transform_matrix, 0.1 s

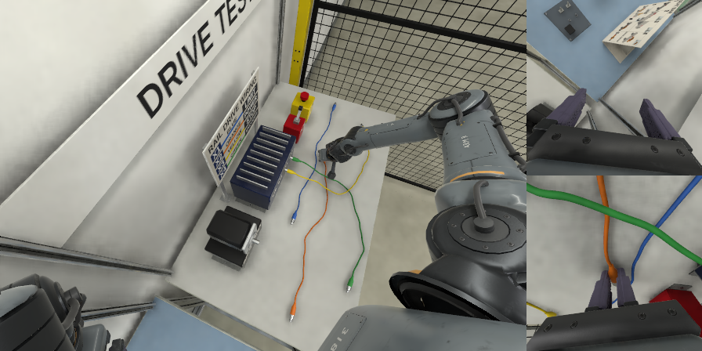R 374 -617 18, 31 -29 -91, 67 74 0, 15. L 309 216 476, -10 46 -89, 53 77 34, 94. Base. Head -46 63. Camera 204 -45 877, 32 -33 -89, -72 -70 0
right matrix: -0.671 0.673 0.311 0.374 0.609 0.740 -0.285 -0.617 -0.422 -0.002 -0.906 0.018; gripper: 0.015
left matrix: -0.840 0.533 -0.097 0.309 0.439 0.775 0.455 0.216 0.318 0.340 -0.885 0.476; gripper: 0.094
base: 0.000 0.000 0.000
head: -0.799 1.100

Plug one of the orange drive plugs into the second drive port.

right matrix: -0.705 0.630 0.327 0.374 0.570 0.777 -0.267 -0.612 -0.422 -0.002 -0.906 0.027; gripper: 0.000
head: -0.797 1.100
